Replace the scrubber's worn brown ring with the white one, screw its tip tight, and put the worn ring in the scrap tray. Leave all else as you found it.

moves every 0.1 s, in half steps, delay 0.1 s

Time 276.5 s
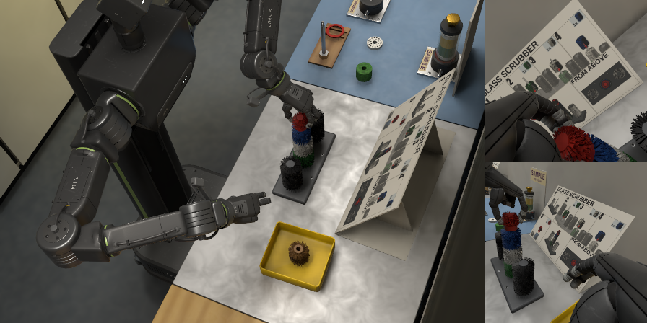C557 R458832430494586550599499514073t512496605i520582606m505583606r492534555l482533550e365799397 L494835487500600500410500544034t514484604i520437605m504438605r492466548l482466543e481753561

L499500502500604500500
L499500502500604500500
L499500502497604501500
L499500502497604501500
L501500503497604501500
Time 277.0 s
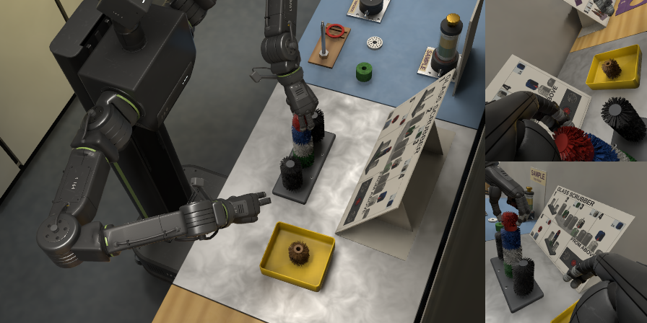C557 R459832430494586550599499513073t512496605i520582606m505583606r492534555l482533550e364799397 L494835487500600501461499592034t512484604i520438605m504437605r492465547l482465542e488763577

L501500503497604501500
L502500501497604501500
L500500500497604501500
L500500500499606502500e532578466
L499500502498604504500
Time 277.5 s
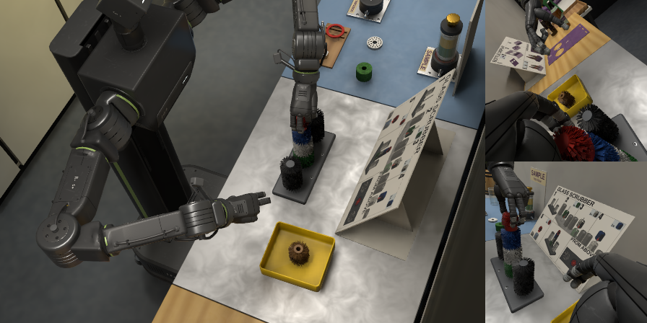C557 R458832430494586550599499513073t512496605i520582606m505583606r492534555l482533550e364799397 L494835487501600500531499595034t513484604i520437605m504438605r492465547l482465542e495780582

L499500502498596504500
L500500500498582504500e513528443
L500500500499566502500
L497498501500550500500
hold
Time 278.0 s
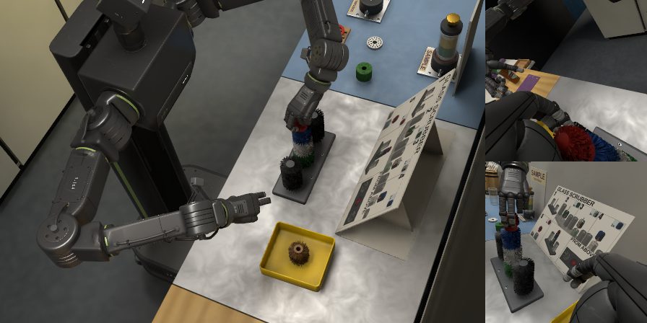C557 R458832430494586550599499514073t512496605i520582606m505583606r492534555l482533550e364798397 L494835487500600499578500562034t514484604i521437605m504438605r492465547l482465542e499789572

L497500501502516501500
hold
Lt499473492m501512497r500499500
hold
hold
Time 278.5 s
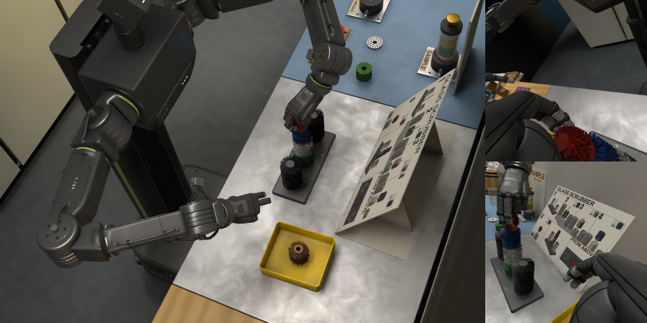C557 R459832430494586550599499514073t512496605i520582606m505583606r492534555l482533550e364799397 L494835487500600500584500554034t513484604i521437605m505437605r492464547l482465542e499790569

Lt499486497i499507499m500507498
Lt501500500i499500500m499500500r500501500
Lt501501500i500499500m499499500
Lt501501500i500498500m500498500
Lt500501500i500498500m500498500
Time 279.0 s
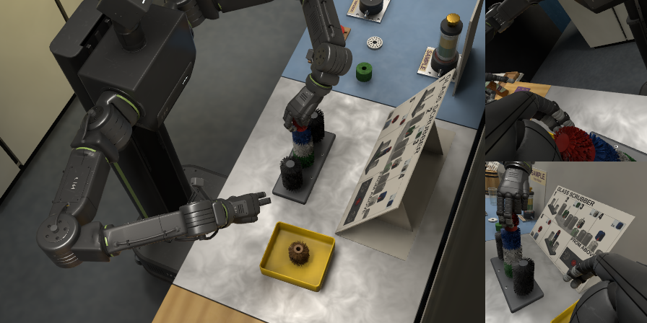C557 R458832430494586550599499514073t512496605i520582606m505583606r492534555l482533550e364799397 L494835486500600500584500554039t514487605i521436606m504436605r492465547l482465542e499790569

L499498502t500502500i500497500m500497500
Lt500507500i500493500m500493500r500500503l500501502
Lt499506500i500495500m500495500r500501503l500501504
Lt499503500r500501506l500501503
Li499500500l501501505
Lm501500500r500500502
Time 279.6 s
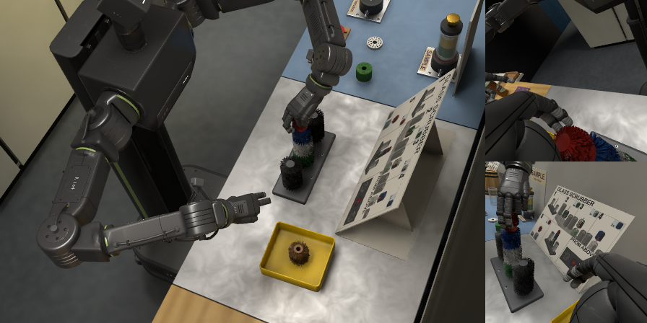C557 R458832430494586550599499514073t512496605i520582606m505583606r492534555l482533550e364799397 L494835486500600500584500554051t513493605i521430606m505430605r492466551l482466546e499790569

Lr500500502
L498500504498492499500
L498498504498480499500l500500501e497492516
L498498504500460500500r500500502
L498498504500440500500
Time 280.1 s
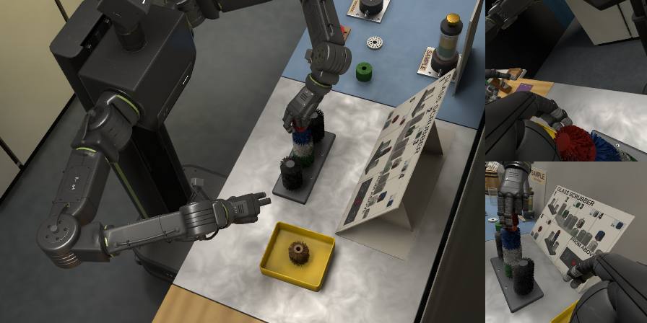C557 R459832430494586550599499514073t512496605i520582606m505583606r492534555l482533550e364799397 L494835486500600500581500559050t513492605i520430606m506430605r492466554l482467549e499790570

L498498504500418500500e486466555
L498500504498398499500
L498498504498384499500e467422551
L497498503497376501500
L497496503496374500500
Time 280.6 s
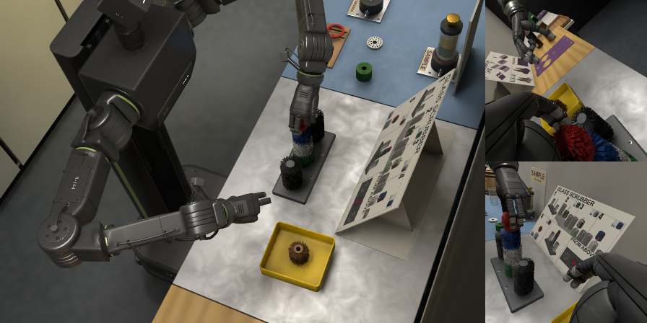C557 R459832430494586550599499514073t512496605i520582606m505583606r492534555l482533550e364799397 L495835487501600501531499595050t513492605i520430606m506430605r492466556l482467550e496782580

L497496503496374500500
L497496503498376499500e450400459
L497496503498374499500e466436447
L499496502499372497500
L502496501497368497500
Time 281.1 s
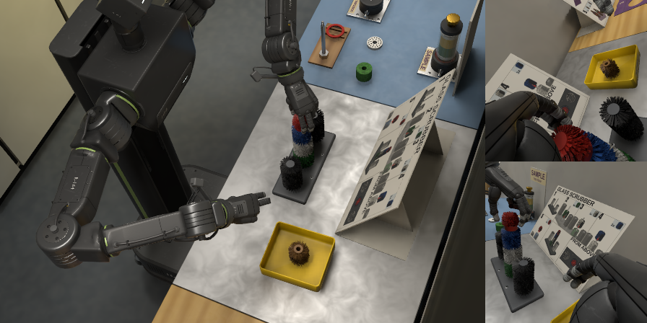C557 R458832430494586550599499514073t512496605i520582606m505583606r492534555l482533550e364798397 L494835487498600501447498585050t513492605i520430606m506430605r492466556l482467550e486761577

L503496499498368495500e472460392
L500496500500368496500
L499498502502376496500e465472383
L497498503502388496500e461478392
L498500504502406496500
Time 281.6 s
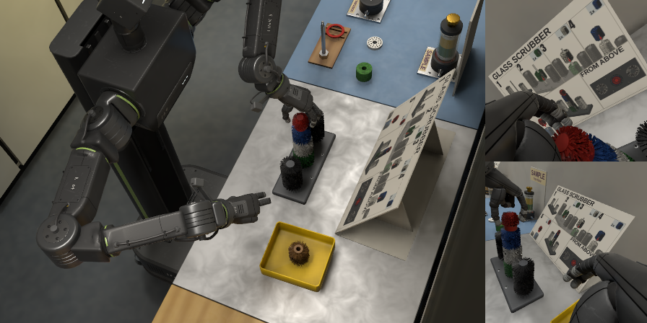C557 R458832430494586550599499514073t512496605i520582606m505583606r492534555l482533550e364798397 L494835487499600499401499513050t513492605i520430606m506430605r492466556l482467550e481754558

L498498504502426496500
L498498504501448498500
hold
L498500504502486501500
hold
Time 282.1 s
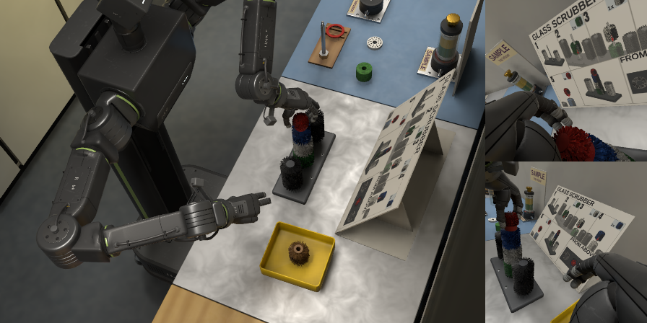C557 R459832430494586550599499514073t512496605i520582606m505583606r492534555l482533550e364798397 L494835487500600499404500471050t513492605i520430606m506430605r492466556l482467550e476752546

hold
hold
Lt500498500i500502500m500502500
Lt500495500i500504500m500505500
Li500504500m500505500
Lt500496500i500505500m500505500
